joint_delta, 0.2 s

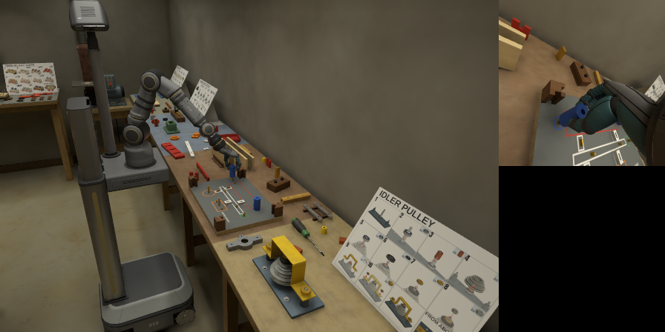R joints 29 16 -3 122 -35 2 40, 446 -237 92, 5 -1 -100, 79 -61 5, 22, tips 13 21 105, 17 56 105, 4 55 105. Torso joints 582. Base. Camera -92 -1558 765, 39 82 -42, 91 -42 2

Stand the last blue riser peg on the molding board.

R522515523488505509492485t500505499i500497499m500498499 B500500500
